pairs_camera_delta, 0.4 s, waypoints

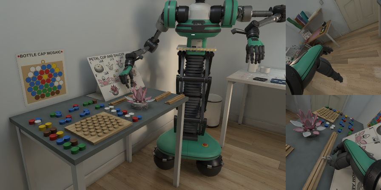R -88 -62 1439, 24 96 13, -60 25 -76, 11, tips 15 29 124, 15 65 125, 6 44 74, -10 40 66, -21 39 59. L 596 -188 1177, -3 98 19, 18 -18 97, 96, tips 15 12 123, 21 -106 124, 4 -106 125, -13 -107 122, -28 -104 102. Base. Camera 476, 1 -95 -32

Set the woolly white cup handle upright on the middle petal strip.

R: position x=+1 y=+11 z=+4 rotation rx=+0.0 ry=-0.2 rz=-0.1 grip=+1 thumb thumb_x=+0 thumb_y=+0 thumb_z=+0 index index_x=+0 index_y=+0 index_z=+0 middle middle_x=+0 middle_y=+0 middle_z=-1 little little_x=+1 little_y=+0 little_z=-1 | L: position x=+0 y=+0 z=+0 | base forward=+0 left=+0 turn_left=+0.0
